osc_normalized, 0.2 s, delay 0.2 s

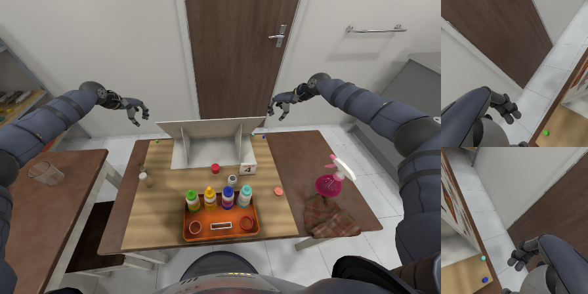R 689 -317 197, 0 0 -100, 83 56 0, 33, tips 15 23 124, 24 71 125, 6 71 125, -10 40 66, -21 39 60. L 712 300 196, 0 0 -100, -90 43 0, 34, tips 15 -22 125, 23 -71 125, 6 -71 125, -10 -40 66, -22 -39 60. Base. Camera 127 -7 679, 63 -6 -77, -9 -100 0

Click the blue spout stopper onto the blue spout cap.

[0.000, 0.001, -0.096, 0.000, 0.000, 0.000, 0.30, 0.000, 0.000, 0.000, 0.000, 0.000, 0.000, 0.000, 0.000, 0.000, 0.000, 0.000, 0.000, 0.000, 0.000, 0.000, 0.000, 0.000, -0.099, 0.000, 0.000, 0.000, 0.29, 0.000, 0.000, 0.000, 0.000, 0.000, 0.000, 0.000, 0.000, 0.000, 0.000, 0.000, 0.000, 0.000, 0.000, 0.000, 0.000, 0.000, 0.000]
